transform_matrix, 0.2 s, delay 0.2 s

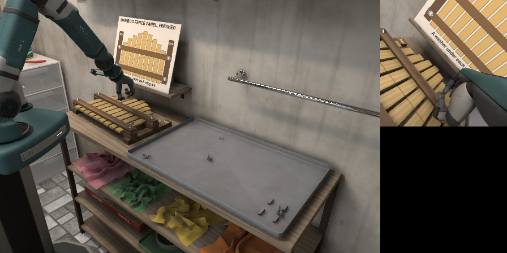R 201 511 128, 0 0 -100, 29 96 0, 8, tips 18 30 106, 18 62 108, 6 44 67. Base. Camera 838 -637 650, -25 85 -46, 96 28 0
matrix: -0.957 0.291 0.001 0.201 0.291 0.957 -0.003 0.511 -0.002 -0.002 -1.000 0.128; gripper: 0.008; thumb: 0.018 0.030 0.106; index: 0.018 0.062 0.108; middle: 0.006 0.044 0.067
base: 0.000 0.000 0.000

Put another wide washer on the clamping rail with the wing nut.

matrix: -0.957 0.291 0.001 0.200 0.291 0.957 -0.002 0.511 -0.001 -0.002 -1.000 0.128; gripper: 0.006; thumb: 0.017 0.031 0.106; index: 0.019 0.059 0.106; middle: 0.006 0.044 0.068
base: 0.000 0.000 0.242
